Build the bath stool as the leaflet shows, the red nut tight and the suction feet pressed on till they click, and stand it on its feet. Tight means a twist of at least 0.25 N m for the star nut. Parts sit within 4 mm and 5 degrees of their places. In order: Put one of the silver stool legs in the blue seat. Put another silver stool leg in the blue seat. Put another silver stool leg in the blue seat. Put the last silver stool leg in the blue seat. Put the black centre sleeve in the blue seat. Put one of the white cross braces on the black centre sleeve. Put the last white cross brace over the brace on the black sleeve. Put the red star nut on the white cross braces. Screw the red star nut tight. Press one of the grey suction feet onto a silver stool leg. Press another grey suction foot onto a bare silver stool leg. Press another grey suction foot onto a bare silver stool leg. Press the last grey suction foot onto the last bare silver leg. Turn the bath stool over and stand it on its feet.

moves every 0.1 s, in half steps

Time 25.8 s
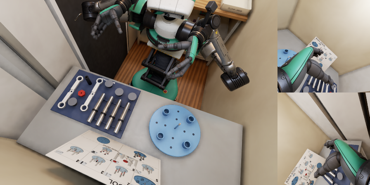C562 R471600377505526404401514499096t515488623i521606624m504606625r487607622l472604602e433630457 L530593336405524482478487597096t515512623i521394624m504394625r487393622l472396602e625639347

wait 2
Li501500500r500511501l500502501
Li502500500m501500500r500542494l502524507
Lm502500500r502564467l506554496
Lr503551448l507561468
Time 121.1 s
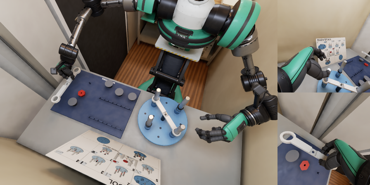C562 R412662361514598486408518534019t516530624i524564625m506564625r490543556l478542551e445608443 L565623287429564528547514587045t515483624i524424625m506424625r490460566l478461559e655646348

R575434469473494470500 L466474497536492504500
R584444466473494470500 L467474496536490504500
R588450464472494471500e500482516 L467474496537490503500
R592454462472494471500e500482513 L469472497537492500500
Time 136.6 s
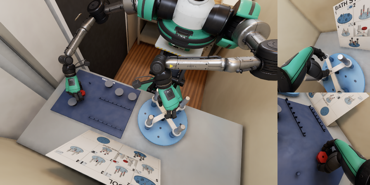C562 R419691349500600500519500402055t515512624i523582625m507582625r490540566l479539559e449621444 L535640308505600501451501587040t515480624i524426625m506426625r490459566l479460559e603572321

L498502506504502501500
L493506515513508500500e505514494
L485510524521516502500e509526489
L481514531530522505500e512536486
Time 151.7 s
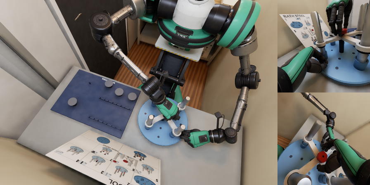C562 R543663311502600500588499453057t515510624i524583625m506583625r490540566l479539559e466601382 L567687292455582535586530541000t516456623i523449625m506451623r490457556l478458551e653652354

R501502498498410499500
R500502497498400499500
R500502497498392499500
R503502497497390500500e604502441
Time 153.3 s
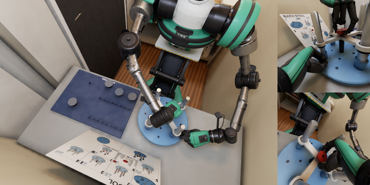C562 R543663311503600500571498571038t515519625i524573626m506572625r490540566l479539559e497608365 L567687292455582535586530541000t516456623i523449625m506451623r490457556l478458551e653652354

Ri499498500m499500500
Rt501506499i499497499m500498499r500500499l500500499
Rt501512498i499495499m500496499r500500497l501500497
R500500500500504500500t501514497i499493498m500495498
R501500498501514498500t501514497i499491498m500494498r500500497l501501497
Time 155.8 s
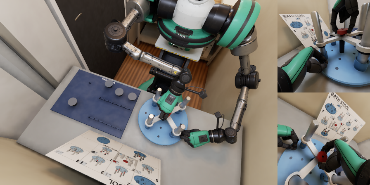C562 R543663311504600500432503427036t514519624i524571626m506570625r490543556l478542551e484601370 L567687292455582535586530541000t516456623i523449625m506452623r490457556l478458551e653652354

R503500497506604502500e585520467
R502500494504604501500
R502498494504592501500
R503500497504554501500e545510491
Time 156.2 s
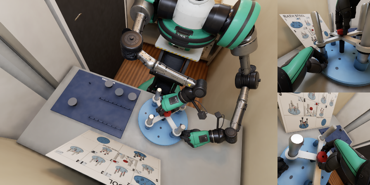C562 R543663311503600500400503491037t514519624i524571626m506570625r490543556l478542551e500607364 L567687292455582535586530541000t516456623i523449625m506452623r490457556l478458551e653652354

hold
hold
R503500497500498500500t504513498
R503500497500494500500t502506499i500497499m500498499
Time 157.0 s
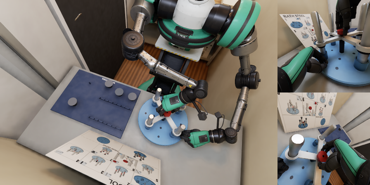C562 R543664311503600500402503479040t514518624i524574626m506573625r490543556l478542551e498605365 L567687292455582535586530541000t516456623i523449625m506452623r490457556l478458551e653652354

R501500498497400500500t500495500i500503500m500503500e423468524
R501500498497396500500t500491500i500511499m500510499r500498504l500498503
R501500498497396500500t501494500i500509499m500511499l501497505e419472537
R501500498497398500500m500507500r500498507l500499503
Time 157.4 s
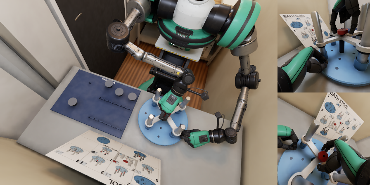C562 R544664311502600501444502417057t514511624i524583625m506582625r490541559l478540553e482599371 L567687292455582535586530541000t516456623i523449625m506452623r490457556l478458551e653652354

R498500499498398499500i500501500r500500504l501499505
R498500499498396499500r500500502e432488550
R497500497497396497500m500499500r500500502l501499504
R498500496497400497500i500499500r500500502l500500502e460478535
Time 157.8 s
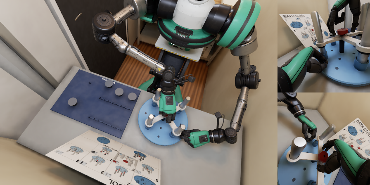C562 R544664312502600501517501401059t515510624i524584625m506584625r490541563l479539558e468597380 L567687292455582535586530541000t516456623i523449625m506452623r490457556l478458551e653651354

R498502496497412497500r500500502
R498500493497424497500r500500502
R498498493497428497500
R498498493498428499500r500499501
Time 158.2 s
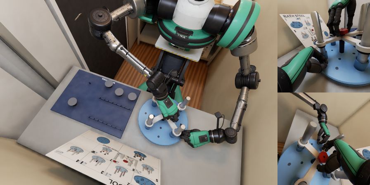C562 R544664311502600500570499429058t515510624i524583625m506584625r490541565l478539559e465596383 L567687292455582535586530541000t516456623i523449625m506452623r490457556l478458551e653652354

R500500494498428499500e511568493
R498502496498422499500
R497504497497410500500
R498502496497400500500
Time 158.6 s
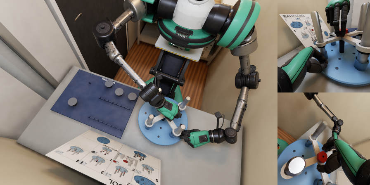C562 R543664311503600500598498480058t515510624i524583625m506584625r490540566l478539559e470608380 L567687292455582535586530541000t516456623i523449625m506452623r490457556l478458551e653652354

R500500497497396500500
R501500498497396500500
R501500498499396502500e607484444
R501500498499412502500
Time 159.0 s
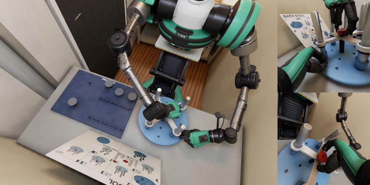C562 R544664311504600500585496553058t515510624i524583625m506584625r490540566l478539559e489610369 L567687292455582535586530541000t516456623i523449625m506452623r490457556l478458551e653652354

R500498497499450502500
hold
hold
R498500499500500503500
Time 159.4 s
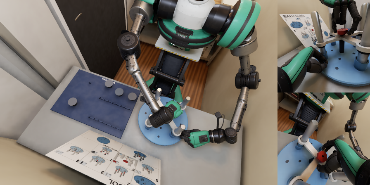C562 R544663311504600501571497570058t515510624i524583625m506584625r490540566l478539559e496609366 L567687292455582535586530541000t516456623i523449625m506452623r490457556l478458551e653652354

Rt500505500i500495500m500496500
R500500497t500511500i500489500m500490500
Rt500512500i500488500m500488500
Rt500511500i500489500m500488500
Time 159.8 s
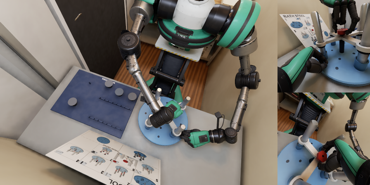C562 R544663311503600501571497570041t515519624i524574625m506575625r490540566l478539559e496608366 L567687292455582535586530541000t516456623i523449625m506452623r490457556l478458551e653652354

Rt500503500i499500500m500495500
Rt500499500i499499500m501500500
Rt500505499i499497499m500499499r500500499l501500499
Rt501511498i500493499m500496498r500500497l501500497
R498500499500504500500t501512498m500494498
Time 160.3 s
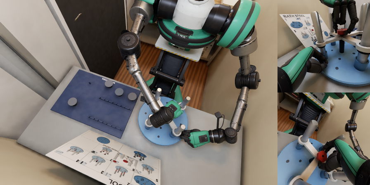C562 R544663311503600501571497570037t515520624i524573625m506572625r490540565l479539558e496608366 L567687292455582535586530541000t516456623i523449625m506452623r490457556l478458551e653652354

R498500499500516500500t501513498i499492499m500493499r500500497e479496506
R498500499502536501500i499492499r500500497l500500498
R498502499502568501500l501500498
R498502499503592500500m500494498r500500497l501501498e403506547
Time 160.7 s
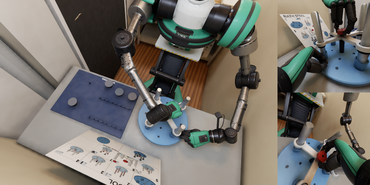C562 R544663311502600500588498548036t514520624i524572626m506571626r490540561l479539555e487609369 L567687292455582535586530541000t516456623i523449625m506452623r490457556l478458551e653652354

R498502499501602498500r500500497l500501498
R500502500501602498500e412486554
R500502500504602498500t503513497r500501498l500500498
R500502500504596498500
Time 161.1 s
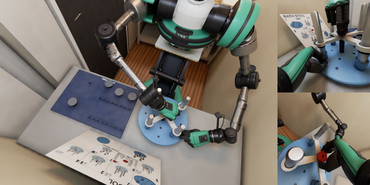C562 R543664311502600501597499476036t514520624i524572626m507571625r490540558l479540553e470606380 L567687292455582535586530541000t516456623i523449625m506452623r490457556l478458551e653652353

R502502501501586498500m499494498r500501498l500501498e467448527
R502502501501576498500
R503502503501572498500e491460508
R503504503503574500500t504513498r499502499e495498503
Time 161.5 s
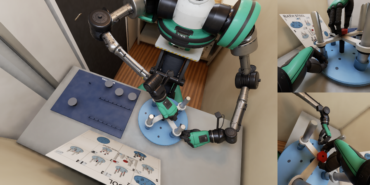C562 R543664311503600501568499426036t514520624i524572626m506571625r490541556l478541551e465596384 L567687292455582535586530541000t516456623i523449625m506452623r490457556l478458551e653652354

R503502503503576500500
R502502501503584500500
R504502501503594500500
R504502501503602503500
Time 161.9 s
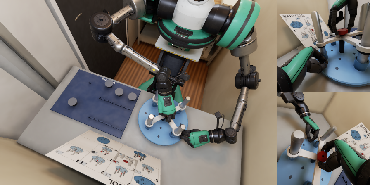C562 R543664311504600501513500401036t514520624i524572626m506571625r490543556l478541551e467599381 L567687292455582535586530541000t516456623i523449625m506452623r490457556l478458551e653652353

R503502500503604503500
R503502500504604501500e574514450
R503502500504604501500
R503502500504604501500
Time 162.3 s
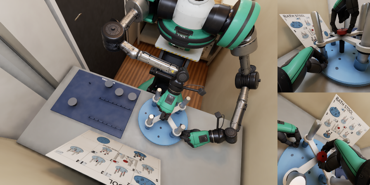C562 R543664311504600500441502419036t514520624i524572626m506571625r490543556l478541551e481602371 L567687292455582535586530541000t516456623i523449625m506452623r490457556l478458551e653652354

R503502500504604501500e586520463
R501502498506604502500e588500467
R503500497506604502500
R503500497504578501500
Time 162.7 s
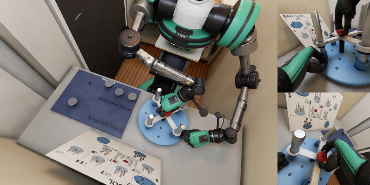C562 R543664311503600500402503482036t514520624i524572626m506570625r490543556l478541551e498605365 L567687292455582535586530541000t516456623i523449625m506452623r490457556l478458551e653652354

R501500498502536501500t505514497m500496499
hold
R500500497
Rt503513498
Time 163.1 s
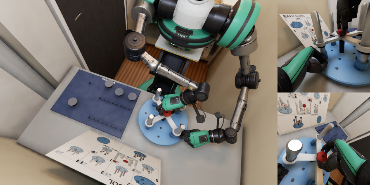C562 R543664312502600500400502498036t515520624i524572626m506571625r490543556l478541551e502607364 L567687292455582535586530541000t516456623i523449625m506452623r490457556l478458551e653652354

Rt501506499i499497499m500498499
R500500497501496498500t499500500i500501500m500501500
R500500497501492498500t500499500
R500500497498488499500t500498500i500501500m500502500e490490499
R500502497498464499500t500498500i500502500m500502500
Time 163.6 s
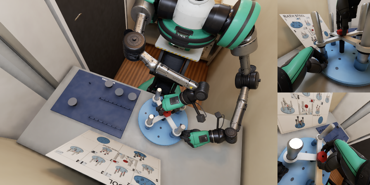C562 R543663311503600500400503493040t515518624i524574626m505572625r490543556l478541551e501606364 L567687292455582535586530541000t516456623i523449625m506452623r490457556l478458551e653652354

R501502498498428499500t500497500i500503500m500503500
R500500500497404500500t500492500i500509500m500510500r500498503l501498502e431470520
R500500500497396500500t500493500m501510500r500498506l500498505
R500500500497396500500m501507500r500498506l501498505e421472535
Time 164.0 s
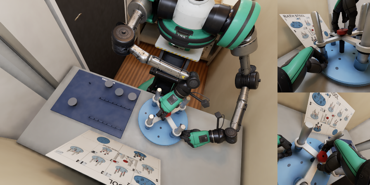C562 R543664311503600501424502435055t515512624i524581626m506581625r490541559l479540553e487601368 L567687292455582535586530541000t516456623i523449625m506452623r490457556l478458551e653652354

R501502498497396500500r500500503l500500503
R501500498497396497500r500500502l500500502e424482546
R500502500497396497500r500500502l500500502
R498500499497398497500
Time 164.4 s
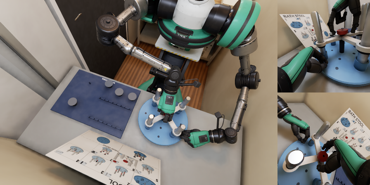C562 R543664311502600501491501400058t515510624i524583626m506583625r490540563l478539557e472597378 L567687292455582535586530541000t516456623i523449625m506452623r490457556l478458551e653652354

R500500497498398499500r500500502l501500502e454484539
R498500496497404497500t500501500r500500502e474472525
R500500494497418497500r500500502
R498498493497428497500l500500501
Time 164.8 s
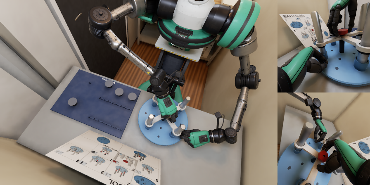C562 R543664312502600501557500418058t515510624i524583626m506583625r490540565l479539559e466593383 L567687292455582535586530541000t516456623i523449625m506452623r490457556l478458551e653652353

R500498494497430497500
R500498494498428499500e505566497
R500500494498424499500e516582490
R500502497498414499500
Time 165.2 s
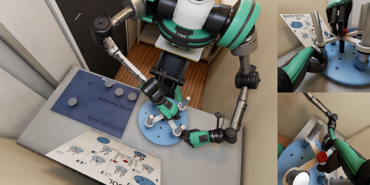C562 R543664311502600500591498458058t515510624i524583626m506583625r490540566l479539560e467604382 L567687292455582535586530541000t516456623i523449625m506452623r490457556l478458551e653651354

R500504497498404499500
R501500496497398500500
R501500498497396500500e590502443
R501500498499394502500
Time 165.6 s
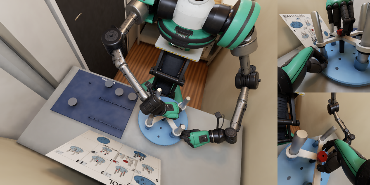C562 R543664311504600500595496529058t515510624i524583626m506583625r490540566l479539560e481611373 L567687292455582535586530541000t516456623i523449625m506452623r490457556l478458551e653652354

R500498497497400503500e609478448
R501500498499434502500
R500498497499474502500
hold
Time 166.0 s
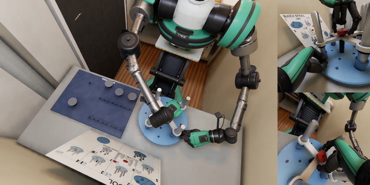C562 R544663311504600501570497571058t515510624i524583626m506583625r490540566l479539560e496608366 L567687292455582535586530541000t516455623i523449625m506452623r490457556l478458551e653652354

R497500500500500503500
R498502499
Rt500502500i500498500m500498501
Rt500508500i500492500m500493501
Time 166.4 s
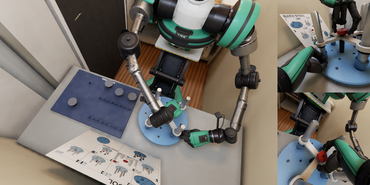C562 R543664311503600501570497571057t515511624i524583626m506583625r490540566l479539560e496608366 L567687292455582535586530541000t516455623i523449625m506452623r490457556l478458551e653652354

R501500498t500512500i500488500m500488500
Rt500511500i500488500m500488500
Rt500509500i500494500m500494500
Rt500500499i500498500m500499500
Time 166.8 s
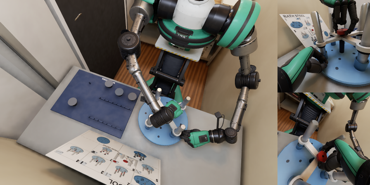C562 R544663311503600501570497571039t515519625i524573626m506573626r490540566l479539560e496608365 L567687292455582535586530541000t516455623i523449625m506452623r490457556l478458551e653652354

Rt500506499i499497499m500498499r500500499l500500499
Rt501511498i499494499m500495498r500500497l501500497
Rt501513498m500494498
R500500500500510500500t501514498i499491499m500492498r500500497l501501497
R500500500500524500500i499491498r500500497l501501497
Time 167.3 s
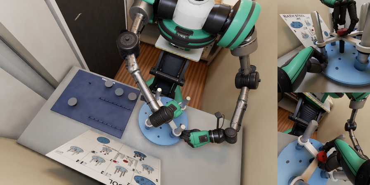C562 R544663311503600500574498567037t515519624i524571626m507572625r490540562l479540556e495608366 L567687292455582535586530541000t516455623i523449625m506452623r490457556l478458551e653652354

R501502498502556501500t501514497e438502524
R500502497503586500500i499493498r500500497l500500498
R498502499503600500500
R498502499503602497500r500501497l500500498e410492555
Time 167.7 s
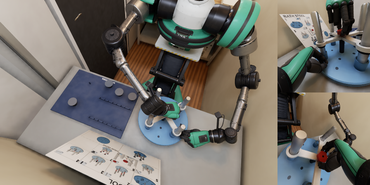C562 R544664311502600501599498512037t514519624i524571625m507571625r490540559l479540554e479609373 L567687292455582535586530541000t516455623i523449625m506452623r490457556l478458551e653652354

R500502500503602497500
R500502500503600500500
R502502501503590500500t503514498r500501498l500501499e461440527
R502502501501578498500
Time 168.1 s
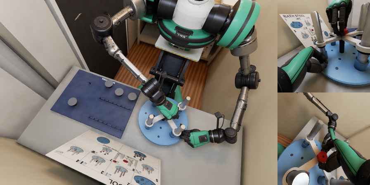C562 R543664311502600501584498446037t513519624i524571625m507572625r490541557l479541552e467601382 L567687292455582535586530541000t516455623i523449625m506452623r490457556l478458551e653652354

R502502501501570498500
R502504501503568500500t505515498m499493498r499501499l500501499e496470505
R503504503503570500500e499514502
R502502501503574500500e503540497
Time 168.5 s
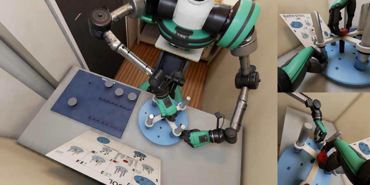C562 R543664311503600501547499412036t513520624i524571625m506572625r490542556l478542551e465595383 L567687292455582535586530541000t516456623i523449625m506452623r490457556l478458551e653652353

R502502501503584500500
R502504501503596503500
R503502500503602503500
R503502500504604501500e565512450
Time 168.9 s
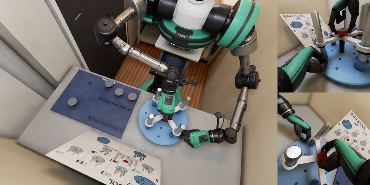C562 R543664311504600500479501402036t515521625i524572625m506572625r489542556l478542551e471601378 L567687292455582535586530541000t516456623i523449625m506452623r490457556l478458551e653652354

R503502500504606501500
R502502501505606504500e582508452
R502502501506604502500e586508457
R501502498506604502500e588508464
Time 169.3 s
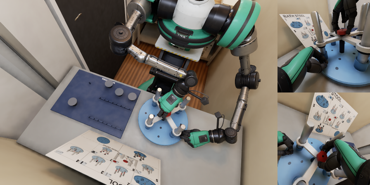C562 R543664311504600500417503444036t516520625i524572625m506572625r489542556l478542551e487603368 L567687292455582535586530541000t516455623i523449625m506452623r490457556l478458551e653652354

R501502498506604502500
R501500498504600501500e579512478
R500502500504566501500
R501500498502526501500
